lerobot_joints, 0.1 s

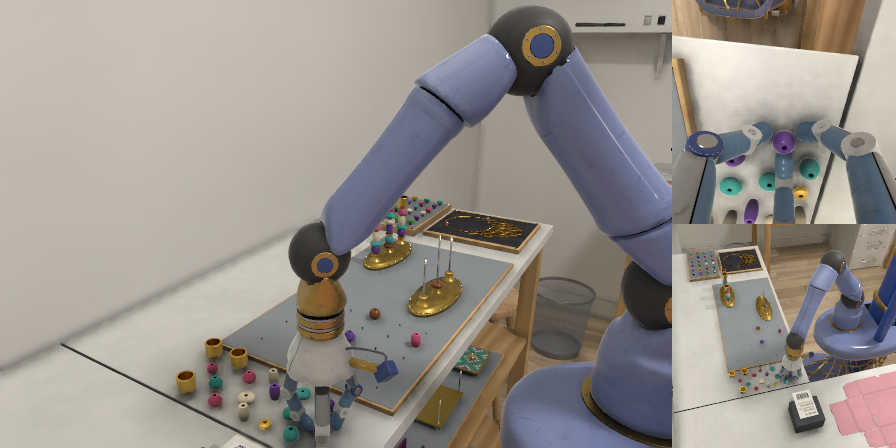R joints -17 30 17 112 -14 39 -22, 425 222 835, 0 0 -100, 42 91 0, 27, tips 0 -22 146, 18 11 147, -19 11 147. Torso joints 479. Base. Camera 92 715 1330, 50 -80 -33, -85 -53 0
{"j1.pos": -17.5, "j2.pos": 30.1, "j3.pos": 17.2, "j4.pos": 112.2, "j5.pos": -13.9, "j6.pos": 39.4, "j7.pos": -21.9, "grip.pos": 19, "thumb_x.pos": 0.0, "thumb_y.pos": -21.9, "thumb_z.pos": 146.3, "index_x.pos": 18.4, "index_y.pos": 10.6, "index_z.pos": 146.5, "middle_x.pos": -18.6, "middle_y.pos": 10.7, "middle_z.pos": 146.7, "t1.pos": 479.3, "forward.pos": 0.0, "left.pos": 0.0, "turn_left.pos": 0.0}

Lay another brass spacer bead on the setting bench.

{"j1.pos": -17.3, "j2.pos": 29.7, "j3.pos": 17.4, "j4.pos": 112.1, "j5.pos": -13.7, "j6.pos": 40.0, "j7.pos": -22.1, "grip.pos": 19, "thumb_x.pos": 0.0, "thumb_y.pos": -22.2, "thumb_z.pos": 146.3, "index_x.pos": 18.0, "index_y.pos": 11.3, "index_z.pos": 146.6, "middle_x.pos": -18.9, "middle_y.pos": 10.8, "middle_z.pos": 146.7, "t1.pos": 479.3, "forward.pos": 0.0, "left.pos": 0.1, "turn_left.pos": 0.0}
